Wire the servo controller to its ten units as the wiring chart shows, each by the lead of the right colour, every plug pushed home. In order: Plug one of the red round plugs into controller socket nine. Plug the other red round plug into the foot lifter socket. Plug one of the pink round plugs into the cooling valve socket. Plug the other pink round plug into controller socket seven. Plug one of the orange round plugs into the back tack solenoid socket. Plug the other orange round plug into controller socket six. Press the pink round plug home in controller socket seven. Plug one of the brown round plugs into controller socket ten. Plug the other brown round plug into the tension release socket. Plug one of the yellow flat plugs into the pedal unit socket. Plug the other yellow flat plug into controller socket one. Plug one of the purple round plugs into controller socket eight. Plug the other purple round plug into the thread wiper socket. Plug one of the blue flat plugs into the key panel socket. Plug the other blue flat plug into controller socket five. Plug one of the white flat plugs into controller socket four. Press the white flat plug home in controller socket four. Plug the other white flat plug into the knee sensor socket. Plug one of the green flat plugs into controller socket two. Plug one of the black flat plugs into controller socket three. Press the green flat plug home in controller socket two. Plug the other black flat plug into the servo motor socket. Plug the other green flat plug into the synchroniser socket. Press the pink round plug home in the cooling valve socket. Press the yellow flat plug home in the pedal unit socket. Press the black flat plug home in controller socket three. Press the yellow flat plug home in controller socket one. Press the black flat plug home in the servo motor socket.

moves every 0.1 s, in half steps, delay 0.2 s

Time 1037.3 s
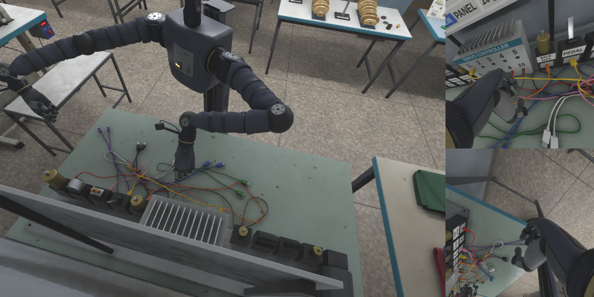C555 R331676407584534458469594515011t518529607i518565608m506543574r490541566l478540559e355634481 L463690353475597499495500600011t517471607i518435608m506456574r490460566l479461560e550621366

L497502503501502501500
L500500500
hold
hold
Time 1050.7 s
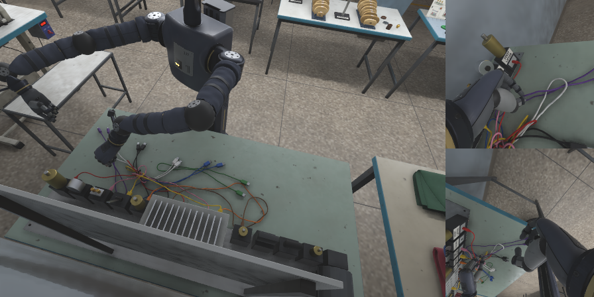C555 R331676407584534458470594515011t518529607i518565608m506543574r490541566l478540559e355633481 L393696369495600507583500555000t516461623i517446624m507455563r490457556l478458551e489617363

hold
hold
L501496499
L503492497
L503486497
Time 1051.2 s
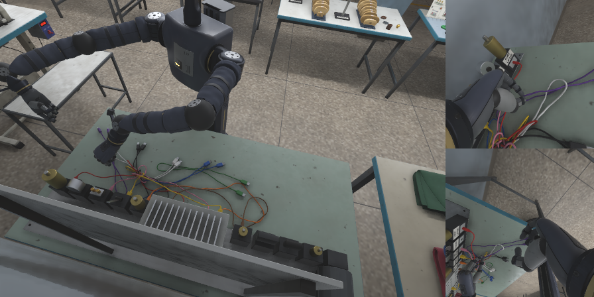C555 R331676407584534458470594515011t518529607i518565608m506543574r490541566l478540559e355633481 L393695369495600507583500555000t516461623i517446624m507455563r490457556l478458551e490617363

L504482496
L504478496
L506476494
L504474493
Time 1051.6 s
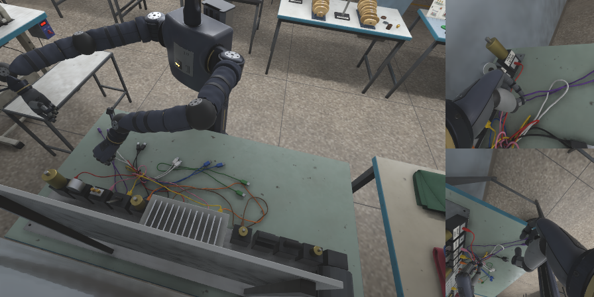C555 R331676407584534458470594515011t518529607i518565608m506543574r490541566l478540559e355633481 L394692368495600507583500555000t516461623i517446624m507455563r490457556l478458551e491615363

L504474493
L506474494501500499500
L506472494
L504472496e508480503
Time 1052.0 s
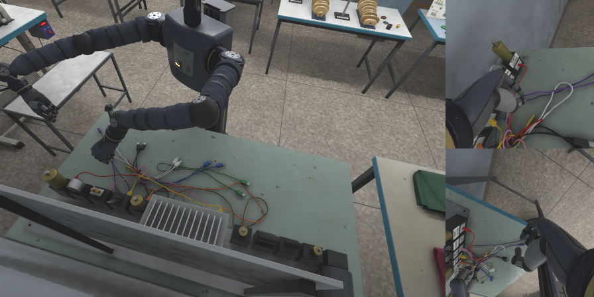C555 R331676407584534458470594515011t518529607i518565608m506543574r490541566l478540559e355633481 L395687367495600507583500555000t516461623i517446624m507455563r490457556l478458551e493612362

L504474496
L504474496500498500500
L506472494
L506474494500498500500
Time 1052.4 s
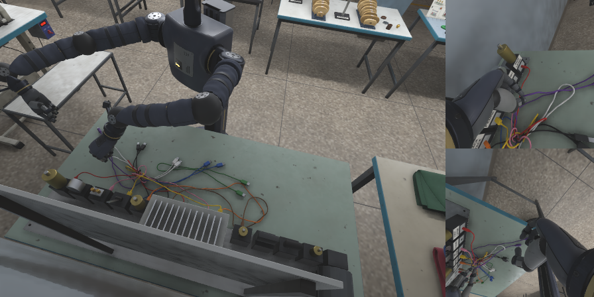C555 R331676407584534458470594515011t518529607i518565608m506543574r490541566l478540559e355634481 L396681366495600508583500556000t516461623i517446624m507455563r490457556l478458551e495609363

L504474496500496500500
L503474497500496500500
L503474497500496500500
L503474497500494500500
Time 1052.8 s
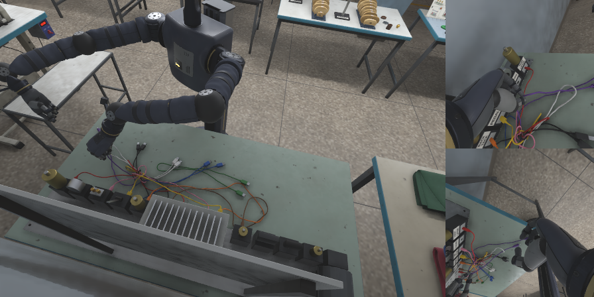C555 R331676407584534458470594515011t518529607i518565608m506543574r490541566l478540559e355633481 L397675365495600507582500558000t516461623i517446624m507455563r490457556l478458551e497607363

L503472497500492500500
L503472497500492500500e501480507
L503474497500492500500
L503474497500492500500
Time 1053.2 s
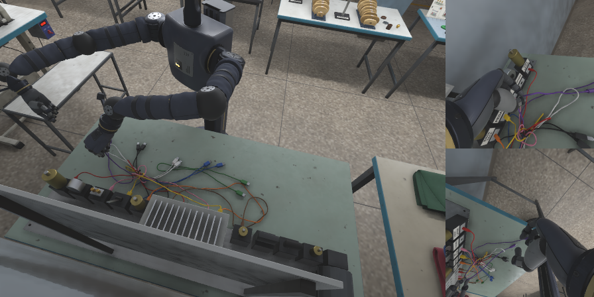C555 R331676407584534458470594515011t518529607i518565608m506543574r490541566l478540559e355634481 L397670364495600507579500561000t516461623i517446624m507455563r490457556l478458551e498603364

L503474497500492500500
L504474496500494500500
L504474496500492500500
L503474497500492500500
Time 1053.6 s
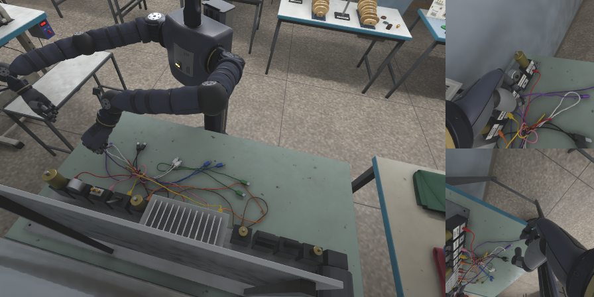C555 R331676407584534458470594515011t518529607i518565608m506543574r490541566l478540559e355634481 L398664363494600507575500566000t516461623i517446624m507455563r490457556l478458551e499601365

L503474497500492500500
L503472497500492500500
L503472497500492497500
L501472499500492500500e497480508
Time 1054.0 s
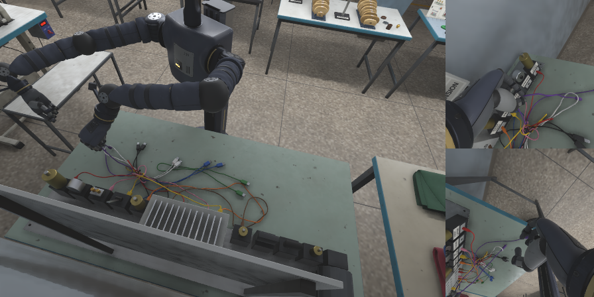C555 R331676407584534458470594515011t518529607i518565608m506543574r490541566l478540559e355634481 L398659362494600507571500570000t516461623i517446624m507455563r490457556l478458551e499598366

L501472499500492500500
L501474499500494500500
L503476497500494500500
L504478496500494500500
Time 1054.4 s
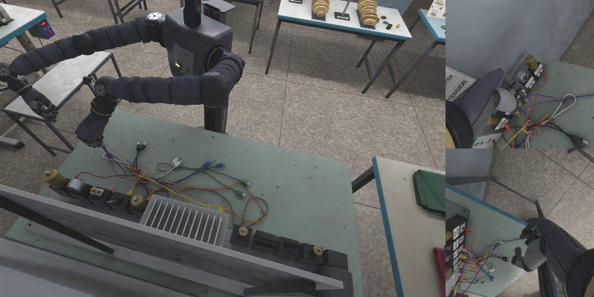C555 R331676407584534458470594515011t518529607i518565608m506543574r490541566l478540559e355634481 L399653362494600506567500574000t516461623i517446624m507455563r490457556l478458551e499595367

L503480497500494500500
L501486499
L501490501500496500500
hold
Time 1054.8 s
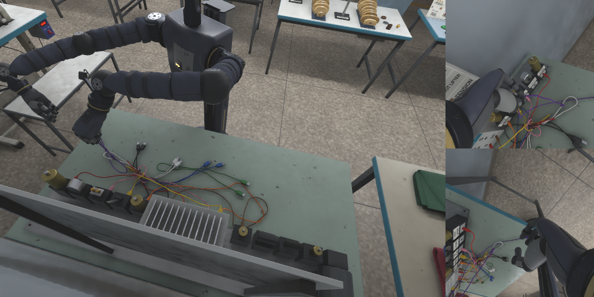C555 R331676407584534458470594515011t518529607i518565608m506543574r490541566l478540559e355634481 L399648361493600506564500577000t516461623i517446624m507455563r490457556l478458551e499593368

hold
hold
hold
hold
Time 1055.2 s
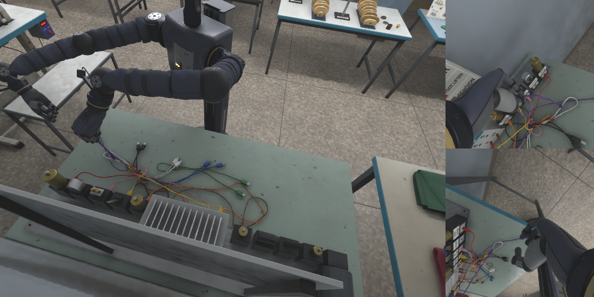C555 R331676407584534458470594515011t518529607i518565608m506543574r490541566l478540559e355634481 L399648361493600506563500578000t516461623i517446624m507455563r490457556l478458551e499593368

hold
hold
L499492501
L496484501
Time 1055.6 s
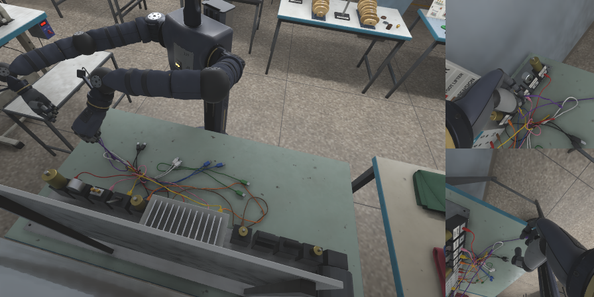C555 R331676407584534458470594515011t518529607i518565608m506543574r490541566l478540559e355634481 L399648361493600506563500578000t516461623i517446624m507455563r490457556l478458551e499593368

L493472504499502499500
L489466506
L479468513e479482515
L467476518
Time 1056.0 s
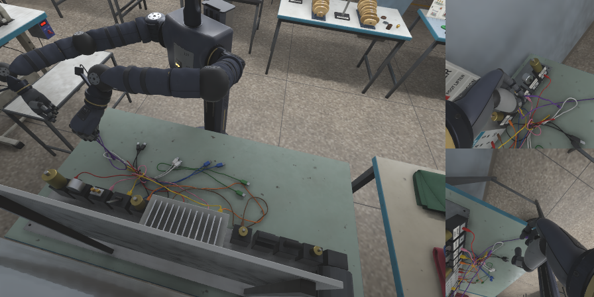C555 R331676407584534458470594515011t518529607i518565608m506543574r490541566l478540559e355634481 L398643362494600506563500577000t516461623i517446624m507455563r490457556l478458551e498591369

L459484521
L453492521
L453494521
L455496522
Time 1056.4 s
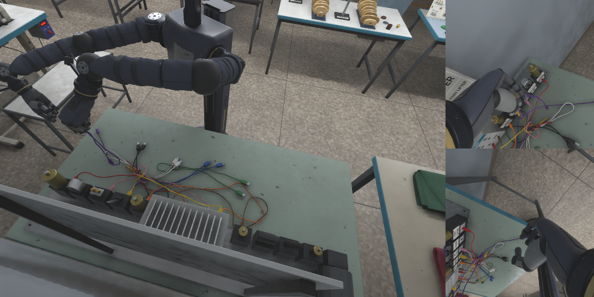C555 R331676407584534458470594515011t518529607i518565608m506543574r490541566l478540559e355634481 L391639366494600506563499577000t516461623i517446624m507455563r490457556l478458551e489589373

L455498522
L453498524e455498525
L453496524
L453496524
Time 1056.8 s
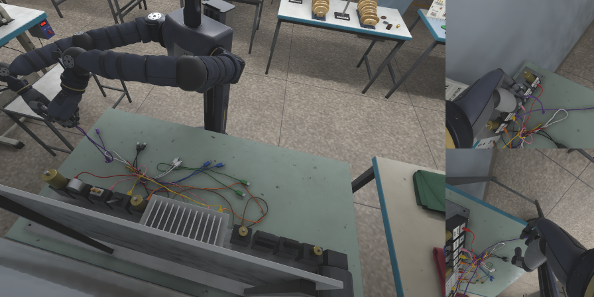C555 R331676407584534458469594515011t518529607i518565608m506543574r490541566l478540559e355634481 L381638370494600506563499577000t516461623i517446624m507455563r490457556l478458551e479589377

L456500524500502503500
L457500522500504503500
L457498522501504501500
L456498524503506503500
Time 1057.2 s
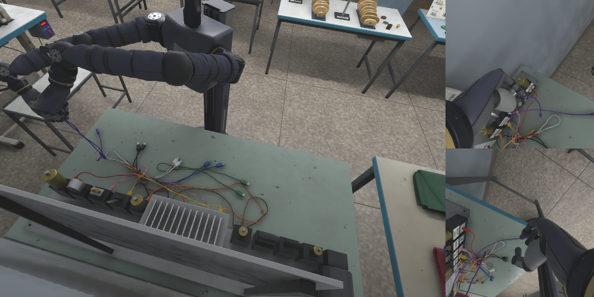C555 R331676407584534458470594515011t518529607i518565608m506543574r490541566l478540559e355634481 L371638375493600506564500577000t516461623i517446624m507455563r490457556l478458551e470591382

L455500525501506504500
L456500524501508504500
L456500524503508503500
L456500524503508503500
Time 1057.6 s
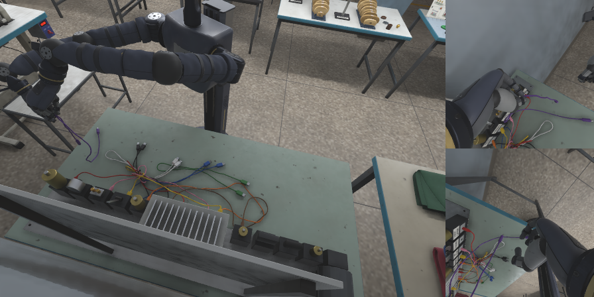C555 R331676407584534458470594515011t518529607i518565608m506543574r490541566l478540559e355634481 L361638380492599507567500574000t516461623i517446624m507455563r490457556l478458551e462594387

L456498524501506504500e462532524
L456500524501506504500e463536525
L457500522503508503500
L456500521503508503500
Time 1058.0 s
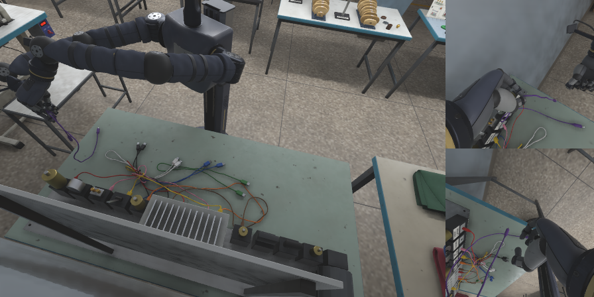C555 R331676407584534458469594515011t518529607i518565608m506543574r490541566l478540559e355634481 L352638385491599510571500570000t516461623i517446624m507455563r490457556l478458551e453601393

L462502521503506503500
L470502518501504504500
L479500513500504503500
L487500507
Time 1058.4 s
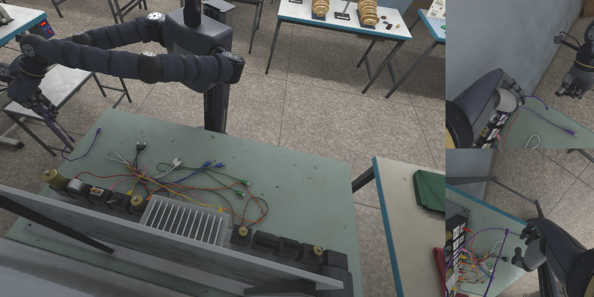C555 R331676407584534458470594515011t518529607i518565608m506543574r490541566l478540559e355634481 L343638390490599513575499566000t516461623i517446624m507455563r490457556l478458551e446605402

L493500504
hold
hold
hold
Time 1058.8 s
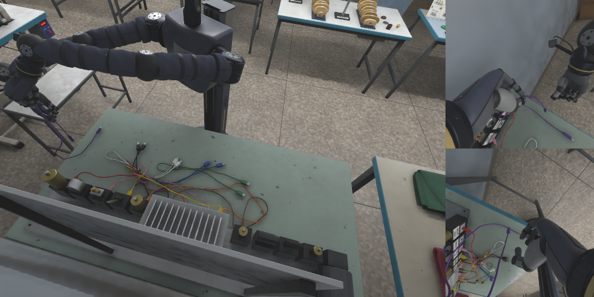C555 R331676407584534458470594515011t518529607i518565608m506543574r490541566l478540559e355634481 L340638391489599513576500565000t516461623i517446624m507455563r490457556l478458551e444606405

hold
hold
hold
hold
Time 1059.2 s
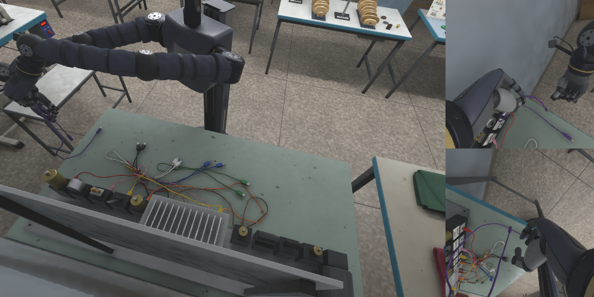C555 R331676407584534458470594515011t518529607i518565608m506543574r490541566l478540559e355634481 L340638391489599513576500565000t516461623i517446624m507455563r490457556l478458551e444606405

hold
hold
hold
hold
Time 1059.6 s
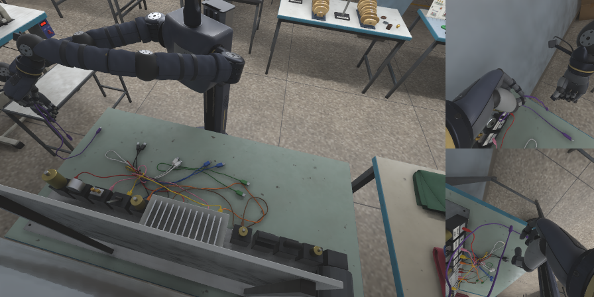C555 R331676407584534458470594515011t518529607i518565608m506543574r490541566l478540559e355634481 L340638391489599513576500565000t516461623i517446624m507455563r490457556l478458551e444606405

hold
hold
hold
hold
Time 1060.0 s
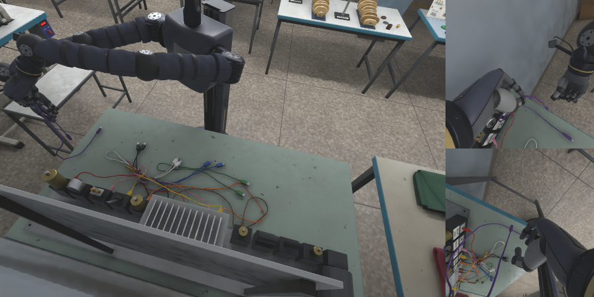C555 R331676407584534458470594515011t518529607i518565608m506543574r490541566l478540559e355634481 L340638391489599513576500565000t516461623i517446624m507455563r490457556l478458551e444606405

hold
L501498501
L507498504500502500500
L514498506
